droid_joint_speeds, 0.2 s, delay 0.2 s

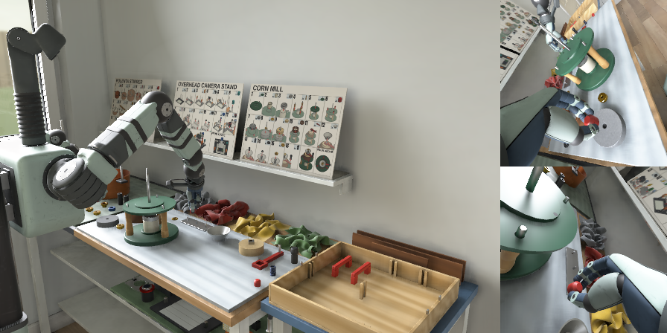R joints 129 -2 8 96 -20 -5 -38, 548 -52 122, 0 0 -100, 64 77 0, 12, tips 13 25 104, 20 50 105, 5 49 105, -8 35 48. L joints 133 95 52 125 62 -14 -109, 365 314 129, 0 0 -100, -58 81 0, 12, tips 13 -26 104, 20 -51 106, 5 -51 105, -9 -36 47. Torso joints 786. Base. Camera -375 -1211 657, 70 66 -25, 68 -73 -1

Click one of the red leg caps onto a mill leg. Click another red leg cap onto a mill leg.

[0.25, 0.03, 0.02, 0.04, 0.00, -0.20, 0.09, 1.00, 0.000, 0.000, 0.000, 0.000, 0.000, 0.000, 0.000, 0.000, 0.000, 0.000, 0.000, 0.000, -0.07, -0.60, -0.01, -0.17, -0.37, -0.04, 0.42, 1.00, 0.000, 0.000, 0.000, 0.000, 0.000, 0.000, 0.000, 0.000, 0.000, 0.000, 0.000, 0.000, 0.000, 0.000, 0.000, 0.00]
